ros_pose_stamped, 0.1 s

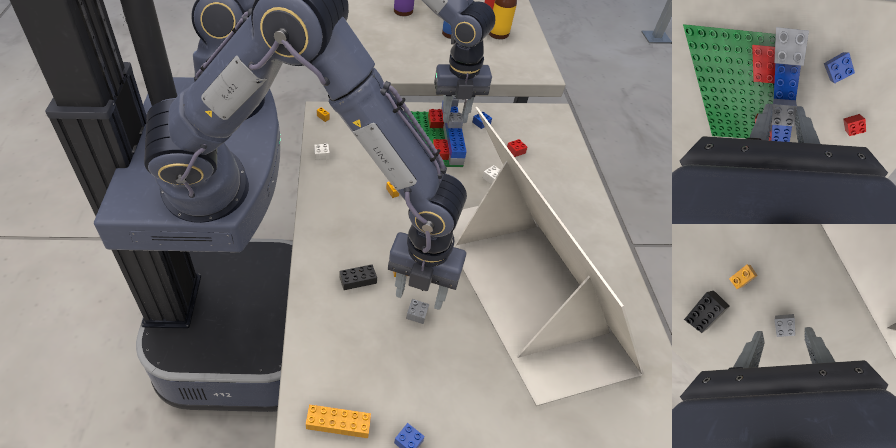R 453 -344 58, 0 1 -100, 94 -33 -1, 56. L 567 138 65, 0 0 -100, 100 0 0, 30. Base. Camera 328 -894 851, -2 67 -75, 100 3 0
right_pose: {position: {x: 0.4529, y: -0.3443, z: 0.0579}, orientation: {x: -0.816, y: -0.578, z: -0.001, w: 0.004}}
right_gripper: {position: 0.0564}
left_pose: {position: {x: 0.5669, y: 0.1385, z: 0.0654}, orientation: {x: -0.705, y: -0.709, z: -0.002, w: 0.002}}
left_gripper: {position: 0.0304}
base: {forward: 0.0000, left: 0.0000, turn_left: 0.000}

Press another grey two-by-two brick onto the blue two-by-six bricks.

right_pose: {position: {x: 0.4534, y: -0.3441, z: 0.0580}, orientation: {x: -0.816, y: -0.578, z: 0.000, w: 0.004}}
left_pose: {position: {x: 0.5658, y: 0.1390, z: 0.0571}, orientation: {x: -0.705, y: -0.709, z: -0.002, w: 0.003}}
left_gripper: {position: 0.0000}
base: {forward: 0.0001, left: 0.0000, turn_left: 0.000}
